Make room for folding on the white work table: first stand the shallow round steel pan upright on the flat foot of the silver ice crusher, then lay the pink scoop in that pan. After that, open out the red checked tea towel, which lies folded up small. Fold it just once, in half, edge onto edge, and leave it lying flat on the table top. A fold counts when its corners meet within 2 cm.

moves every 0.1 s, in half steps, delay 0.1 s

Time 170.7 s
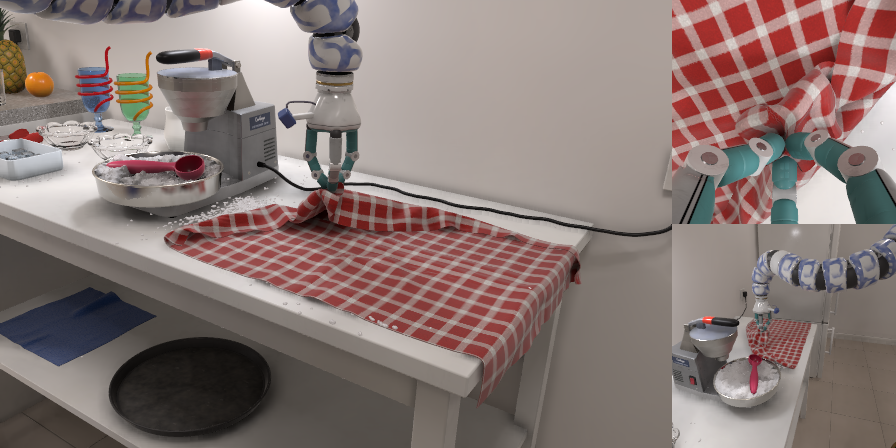C521 R502578499500600500489500599002t500492646i508505647m493505646e440502475

hold
hold
hold
hold
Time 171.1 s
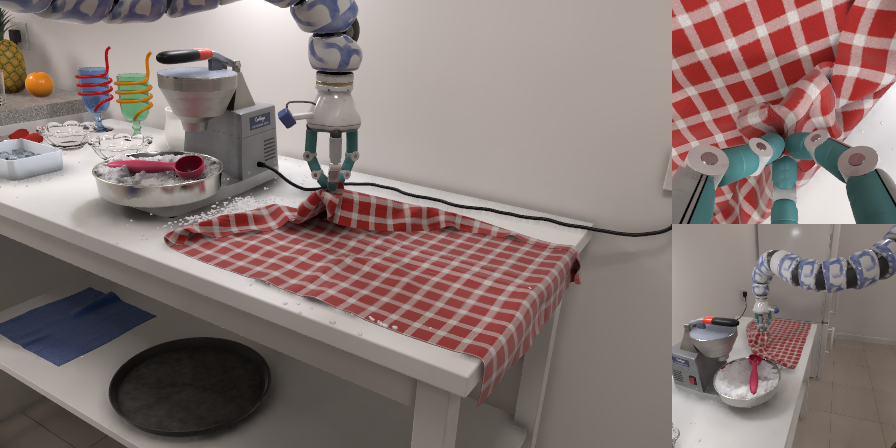C521 R502578499500600500489500599002t500492646i508505647m493505646e440502475

hold
hold
hold
hold
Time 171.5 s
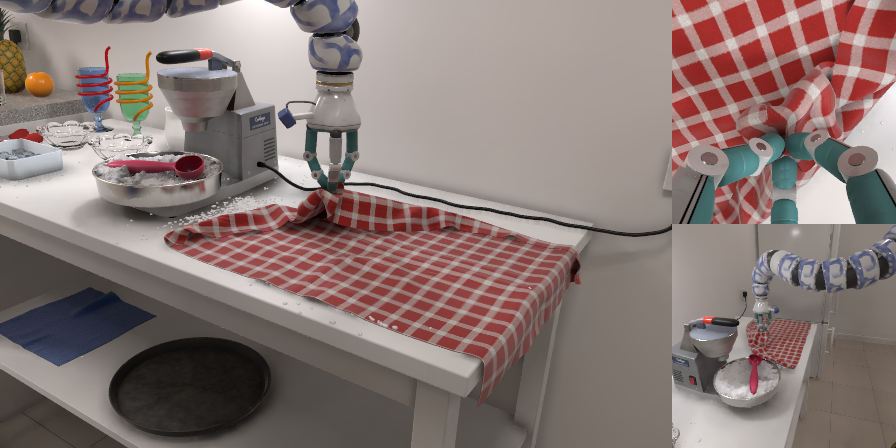C521 R502578499500600500489500599002t500492646i508505647m493505646e440502475

hold
hold
hold
hold
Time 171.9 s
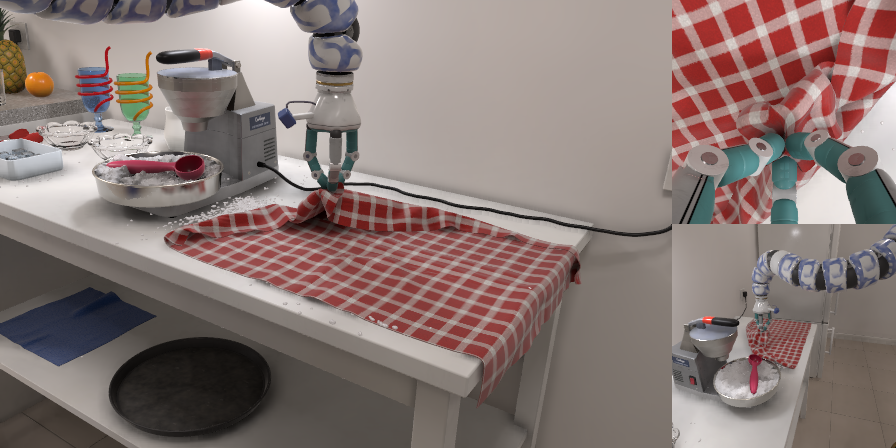C521 R502578499500600500489500599002t500492646i508505647m493505646e440502475

hold
hold
hold
hold
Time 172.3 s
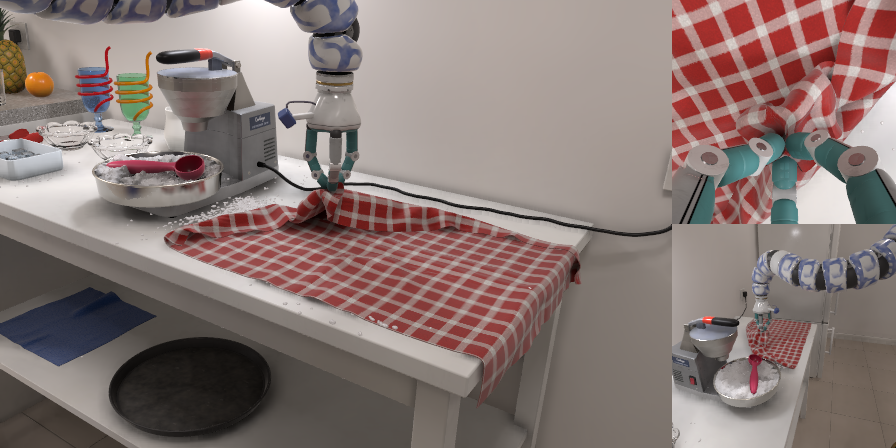C521 R502578499500600500489500599002t500492646i508505647m493505646e440502475

hold
hold
hold
hold
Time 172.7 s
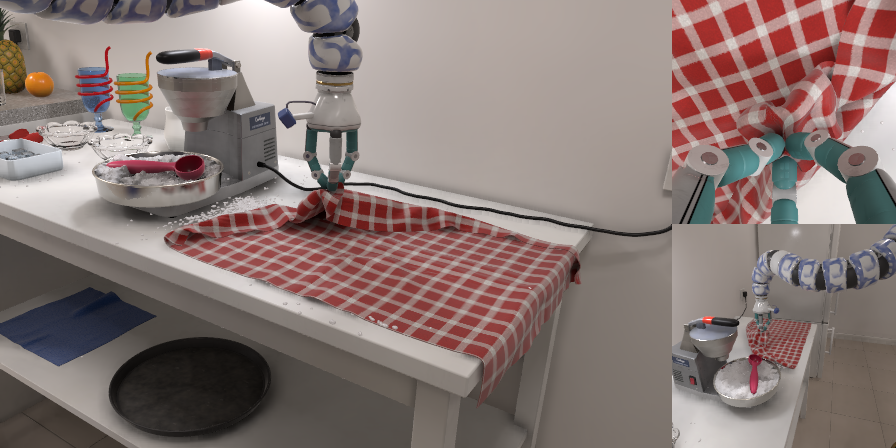C521 R502578499500600500489500599002t500492646i508505647m493505646e440502475

hold
hold
hold
hold
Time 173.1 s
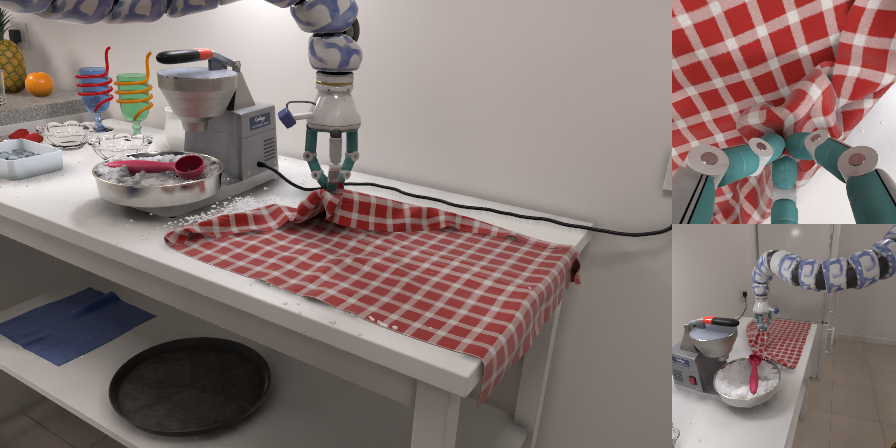C521 R502578499500600500489500599002t500492646i508505647m493505646e440502475

hold
hold
hold
hold
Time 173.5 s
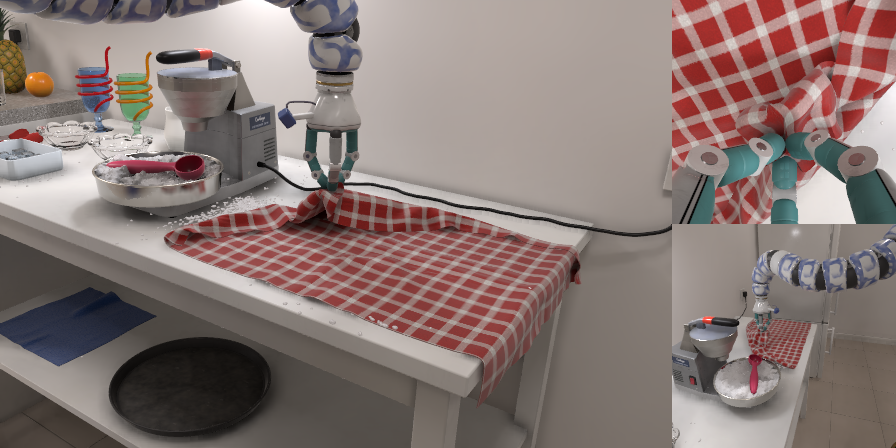C521 R502578499500600500489500599002t500492646i508505647m493505646e440502475

hold
hold
hold
R500492513501492497500
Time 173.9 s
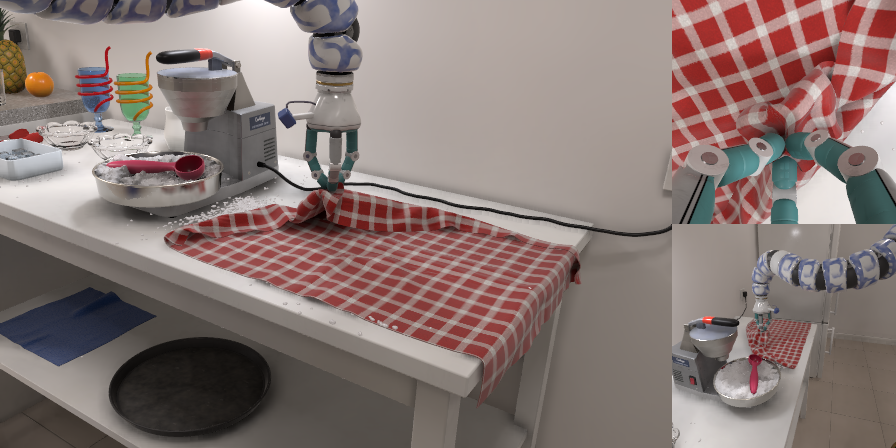C521 R502578499500600500489500599002t500492646i508505647m493505646e440502475

R503488527503484497500
R506480542505474496500
R507476551507468495500
R507474557509464495500
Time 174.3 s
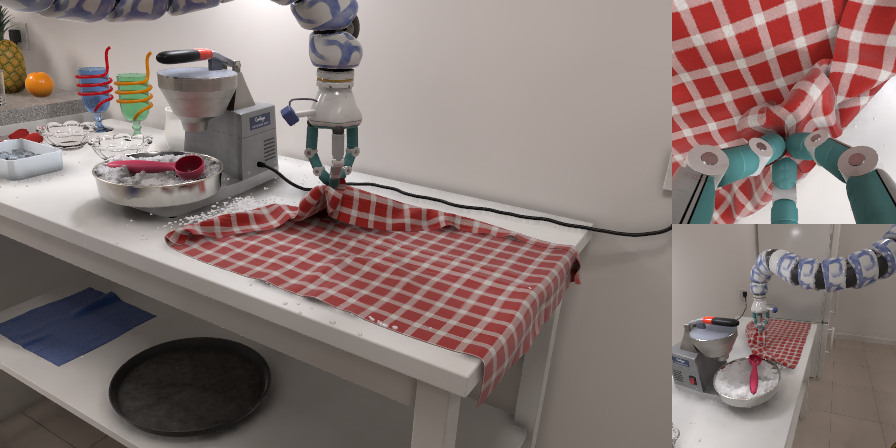C521 R503576503502600502480498598002t500492646i508505647m493505646e441501477

R506476559509462495500e510496511
R505478562508462493500e512500511
R506482561510462492500e514496510
R506488561510462492500
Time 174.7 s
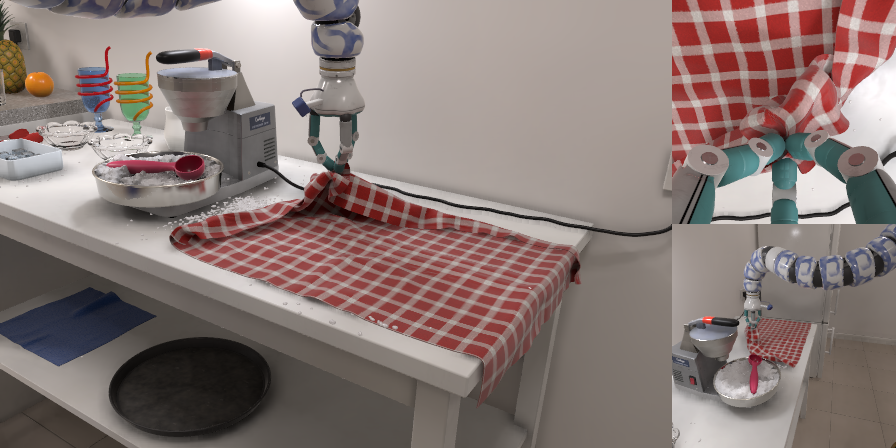C521 R504573513504600507460495591002t500492646i508505647m493505646e443500478

R508494559509462490500
R506498559509464490500
R505504562509464489500
R505510562509462489500
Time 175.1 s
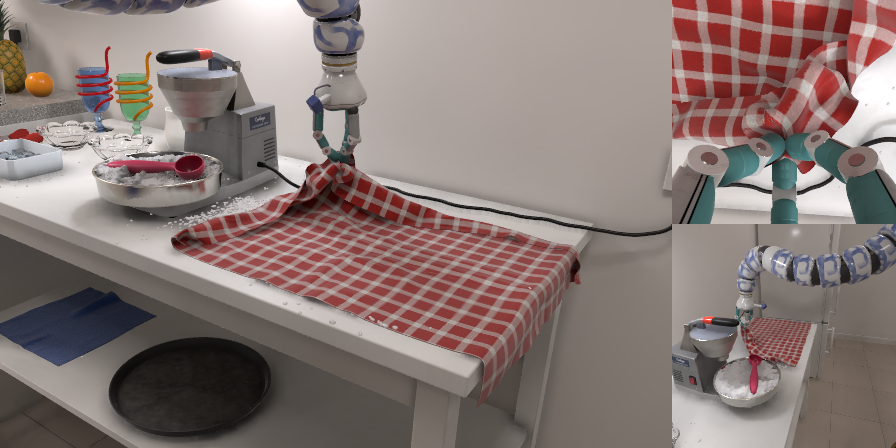C521 R506572524506599512441494581002t500492646i508506646m493505646e446499479

R504512560509462489500
R506512559509462490500
R504514560509464489500
R505518557509466489500
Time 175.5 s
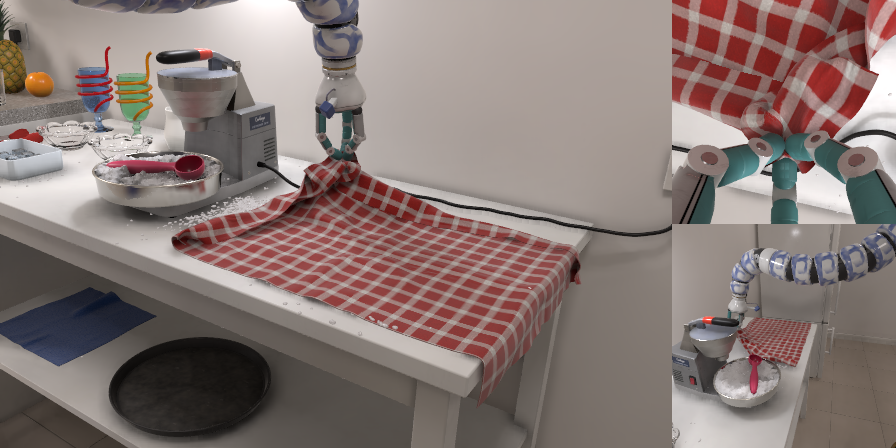C521 R507575535509598519423495564002t500492646i507506646m493505646e450499480

R504526554507466489500
R502534550507468489500
R499540547507470489500e549500489
R501544546507470489500e556498489
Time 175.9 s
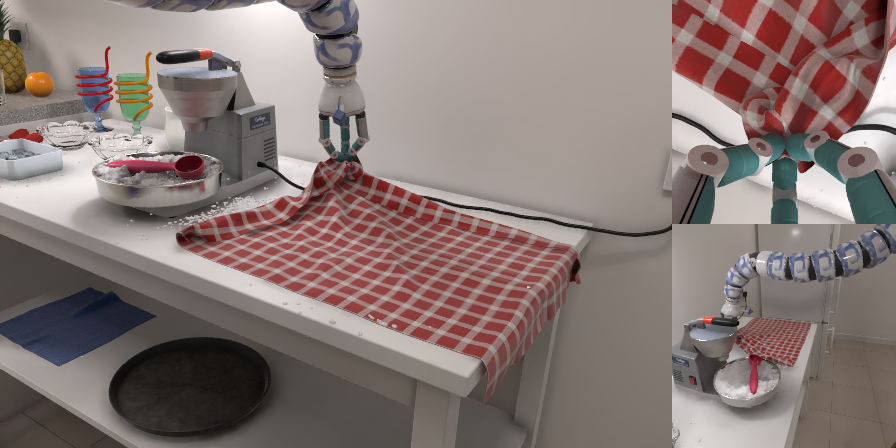C521 R508579543511597522414498551002t500492646i507505646m493505646e456499479

R498546543507470489500e561494492
R498546537506474492500e558492497
R502536529506478492500
R498524518
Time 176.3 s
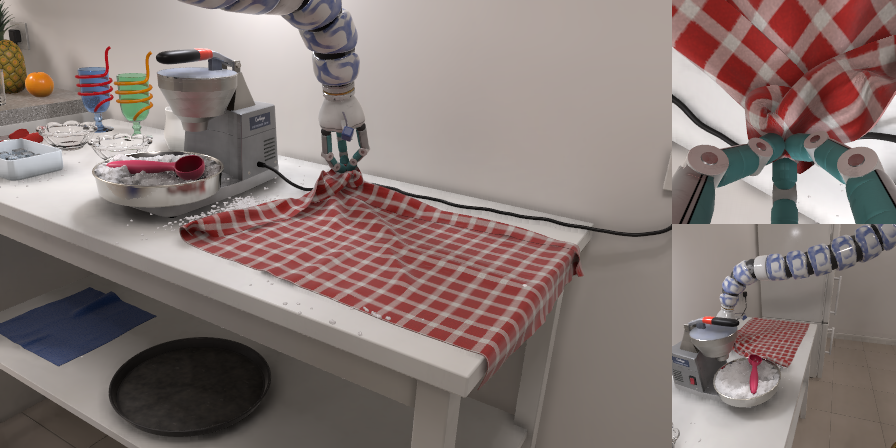C521 R509587550512596527407502536002t500492646i507505646m493505646e465498479

R500512506
R499502503
hold
hold
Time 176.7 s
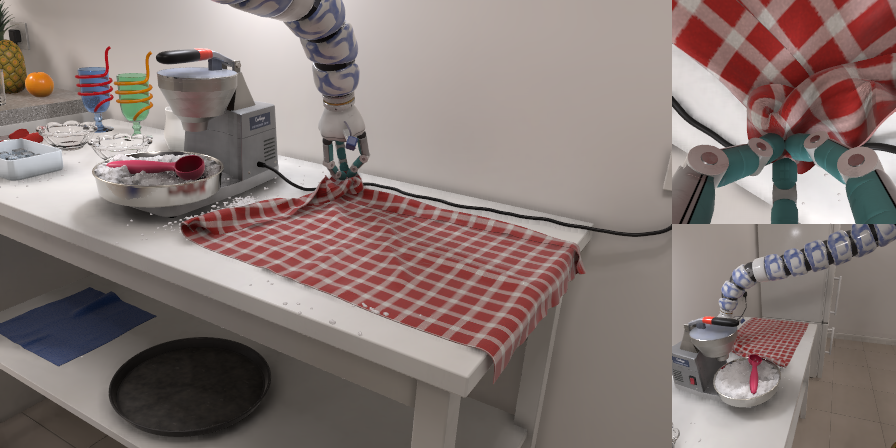C521 R509589552512595528405503532002t500492646i507506646m493505646e467497479

hold
hold
hold
R494498500
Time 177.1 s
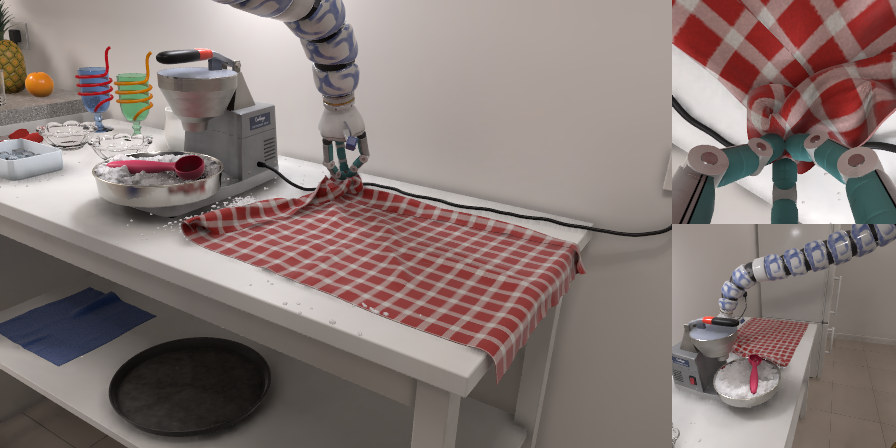C521 R509589552512595529405503532002t500492646i507506646m493505646e467497479

hold
hold
hold
hold
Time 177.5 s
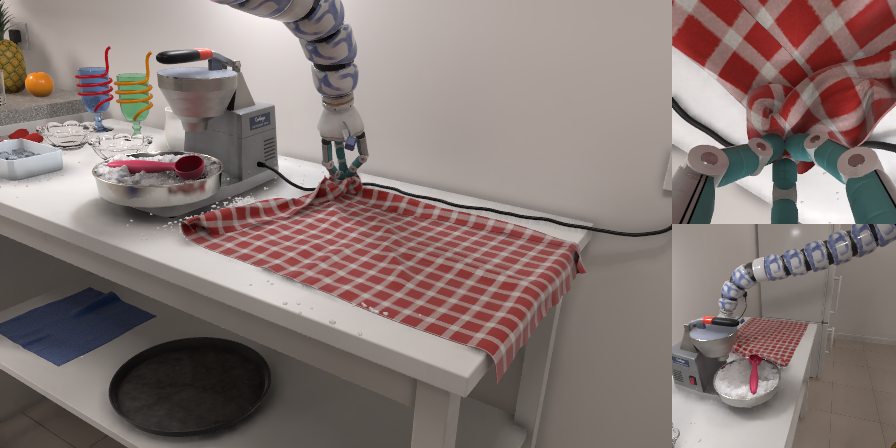C521 R509589552512595529405503532002t500492646i507506646m493505646e467498479

hold
hold
hold
hold
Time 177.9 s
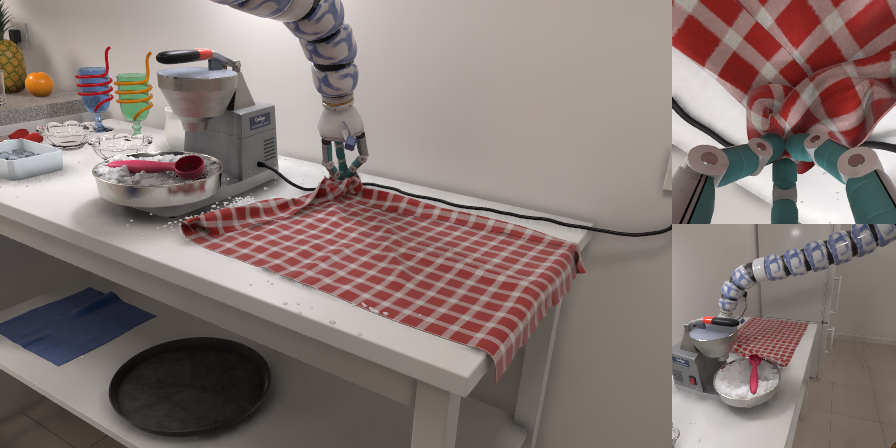C521 R509589552512595529405503532002t500492646i507505646m493505646e467498479

hold
hold
hold
hold
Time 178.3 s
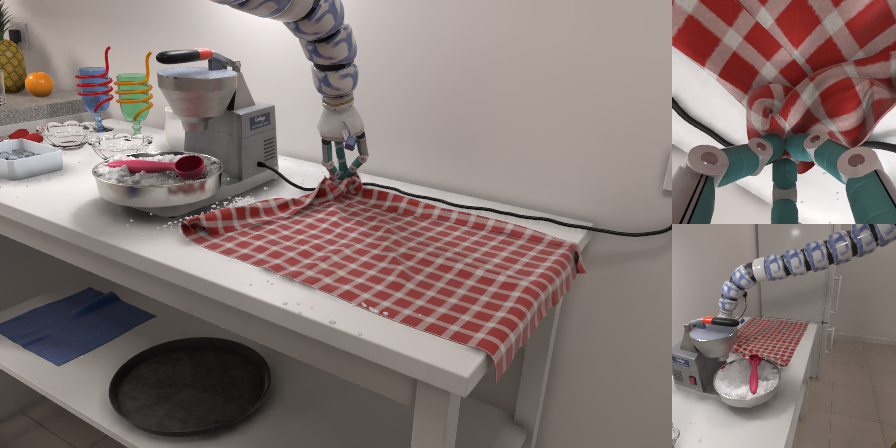C521 R509589552512595529405503532002t500492646i507505646m493505646e467498479

hold
hold
hold
hold
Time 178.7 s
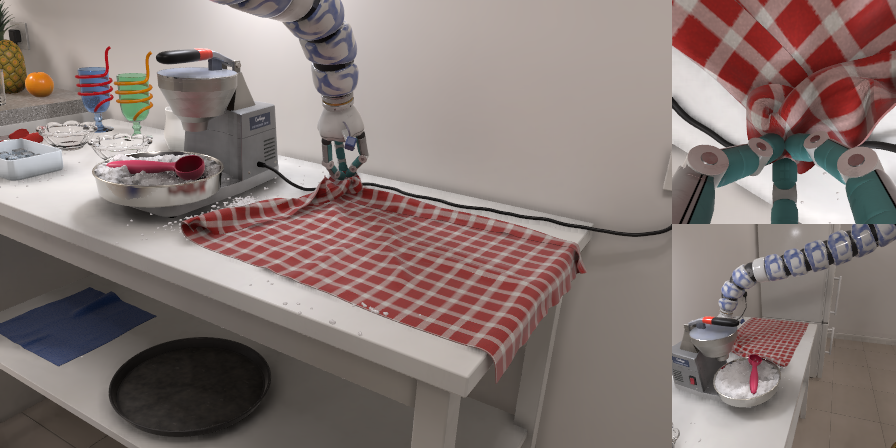C521 R509589552512595529405503532002t500492646i507505646m493505646e467498479

hold
hold
hold
hold
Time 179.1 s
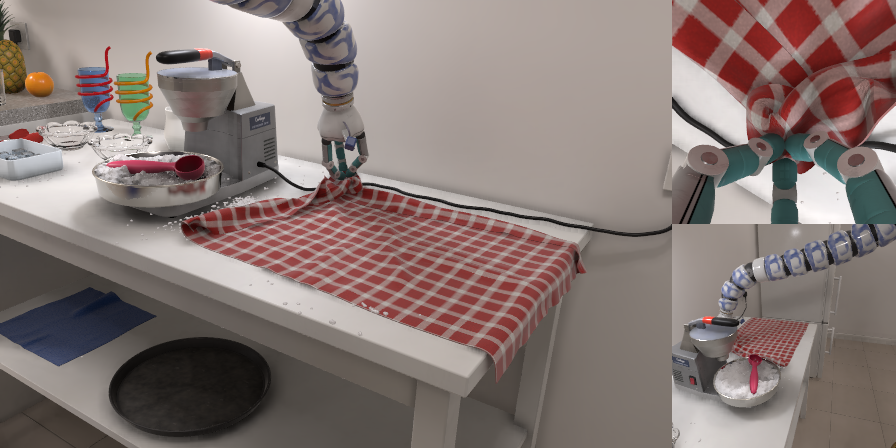C521 R509589552512595529405503532002t500492646i507505646m493505646e467498479

hold
hold
hold
hold
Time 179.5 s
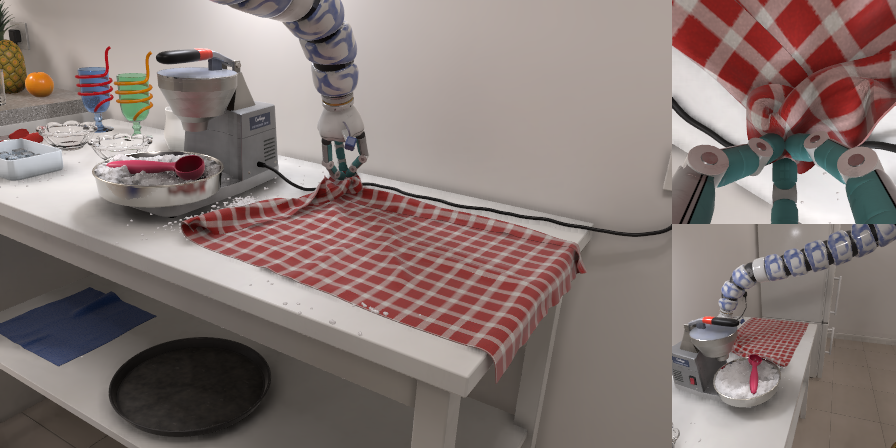C521 R509589552512595529405503532002t500492646i507505646m493505646e467498479

hold
hold
hold
hold
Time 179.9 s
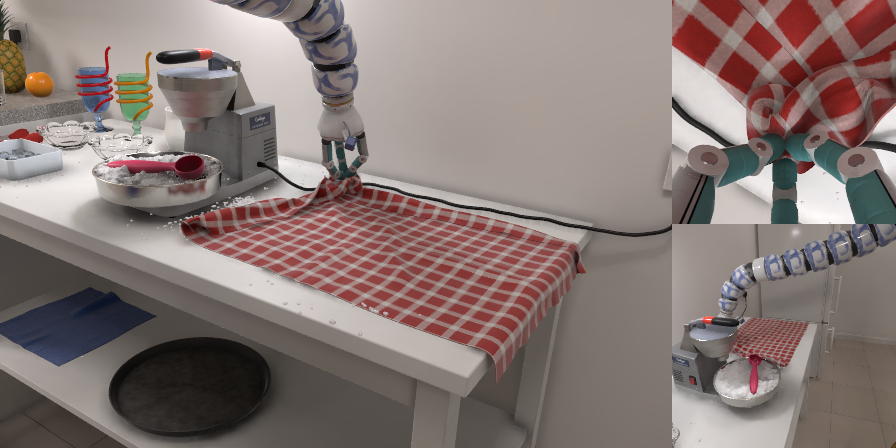C521 R509589552512595529405503532002t500492646i507505646m493505646e467498479

hold
hold
hold
hold
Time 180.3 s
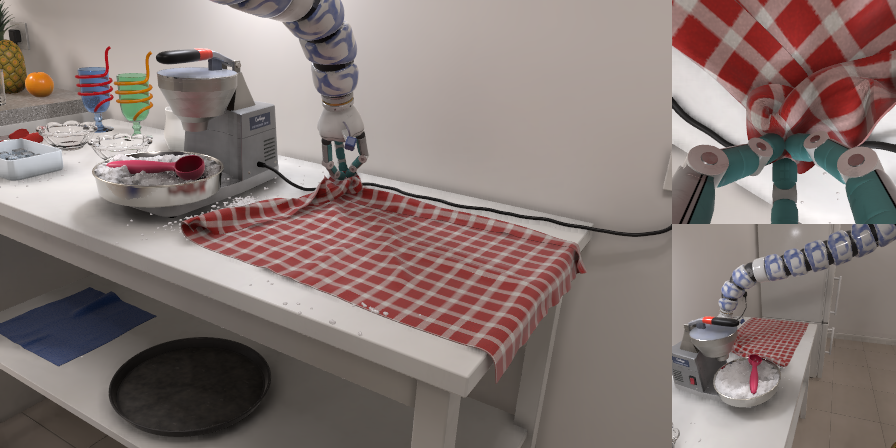C521 R509589552512595529405503532002t500492646i507505646m493505646e467498479

hold
hold
hold
hold
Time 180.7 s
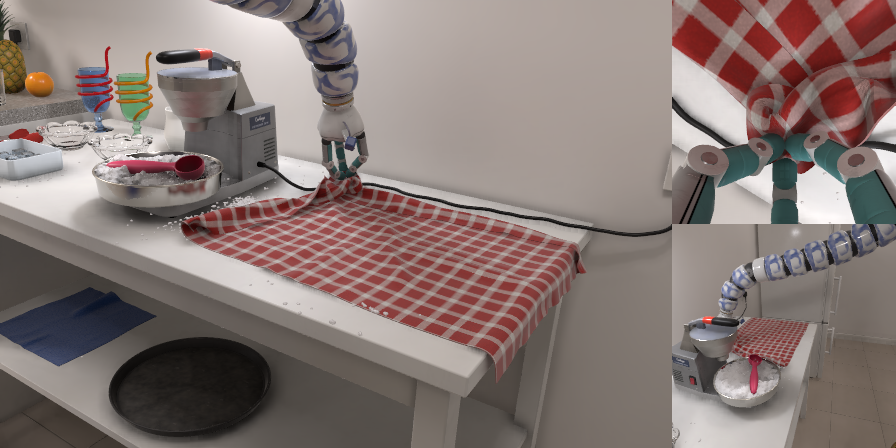C521 R509589552512595529405503532002t500492646i507505646m493505646e467498479

hold
hold
hold
hold
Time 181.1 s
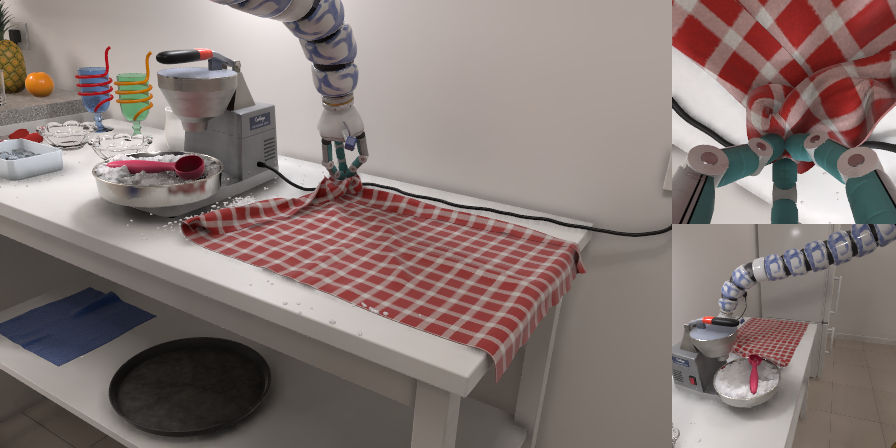C521 R509589552512595529405503532002t500492646i507505646m493505646e467498479

hold
hold
R497508497
R495520493498500501500
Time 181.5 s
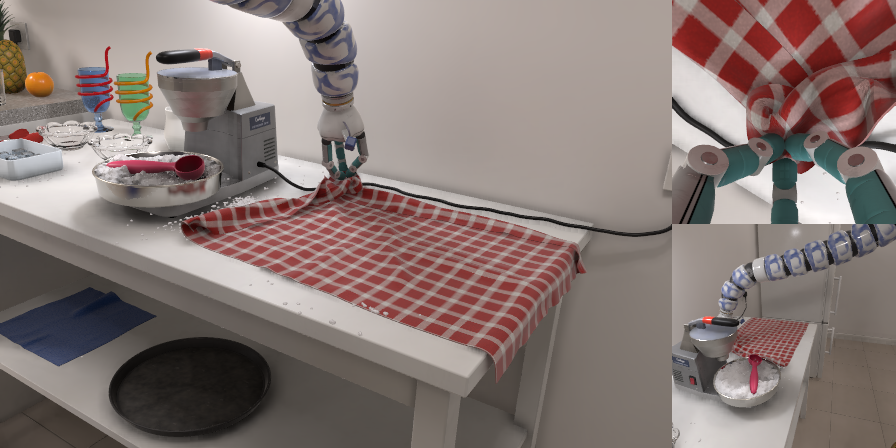C521 R509589552512595529405503532002t500492646i507505646m493505646e467498479

R495530491
R493530492
R495522491498500501500
hold
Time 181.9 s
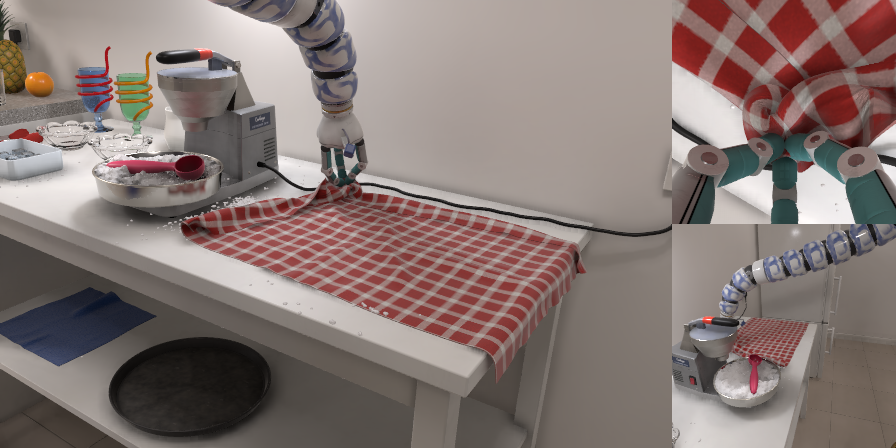C521 R508594551512595528405503532002t500492646i507505646m493505646e468499480

R497500497
hold
hold
hold
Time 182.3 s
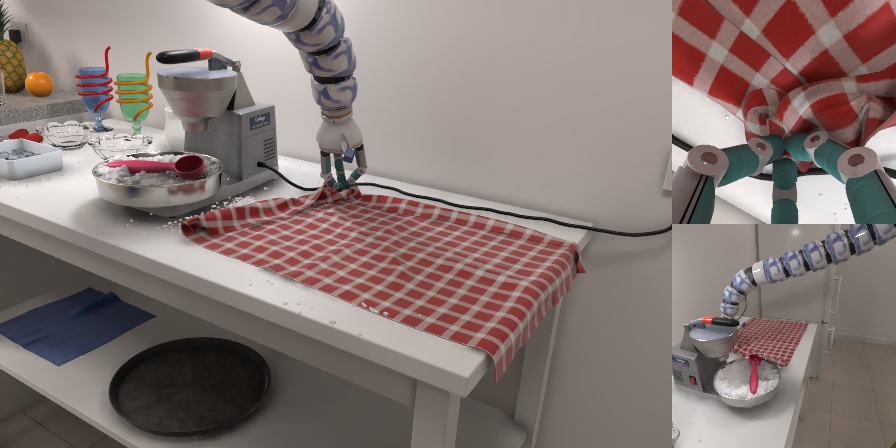C521 R508595551512595527405502533002t500492646i507505646m493505646e468499480

hold
hold
R499498498
hold
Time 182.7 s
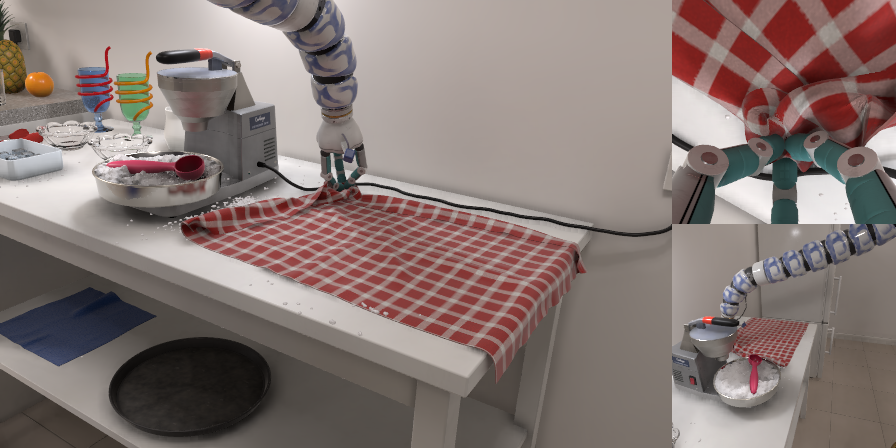C521 R508595551512595527405502532002t500492646i507505646m493505646e468499480

hold
hold
hold
Rt500530478i465479466m534480467
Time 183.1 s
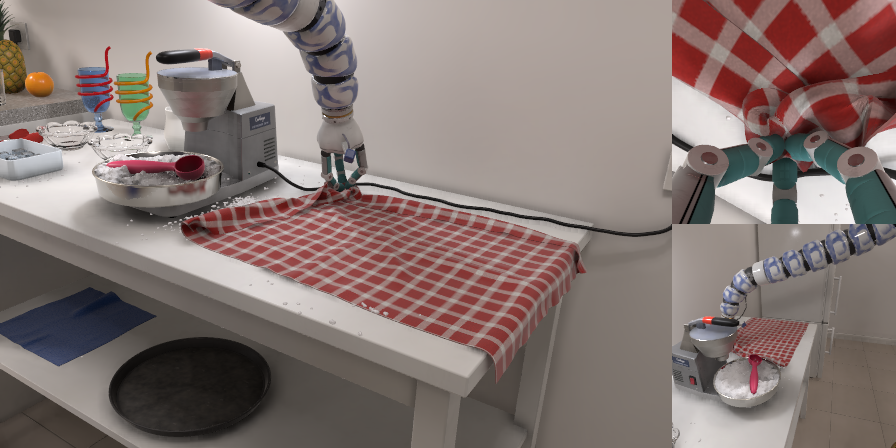C521 R508595551512595527405502532002t500492646i507505646m493505646e469499479

Rt500516488i479487481m520488482
Rt500494497i502500496m498501497
Rt500483500i515507500m486508501
Rt500482501i516509501m484510502
